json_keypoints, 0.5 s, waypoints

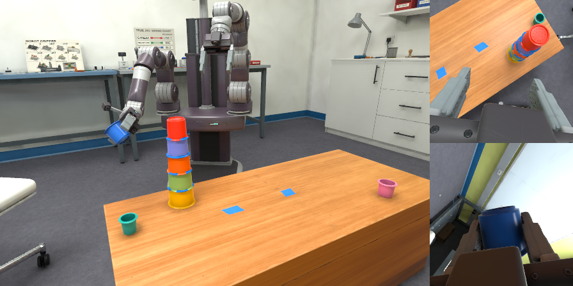R 627 -166 265, 97 19 -17, -2 72 70, 55. L 460 127 452, 49 -7 -87, -14 -99 0, 84. Base. Camera 1376 258 486, -94 -14 -31, -14 99 -2
{"right": {"points": [510.9, -188.8, 284.5, 627.9, -193.0, 238.8, 626.3, -139.5, 290.6]}, "left": {"points": [401.2, 135.9, 556.8, 452.5, 75.9, 452.6, 467.1, 178.8, 452.3]}, "base": [0.0, 0.0, 0.000]}

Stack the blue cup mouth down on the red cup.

{"right": {"points": [468.1, -124.2, 328.9, 586.6, -98.4, 299.6, 584.1, -99.7, 367.5]}, "left": {"points": [401.1, 136.0, 556.8, 452.5, 75.9, 452.6, 467.1, 178.9, 452.3]}, "base": [-0.1, 0.3, -0.001]}
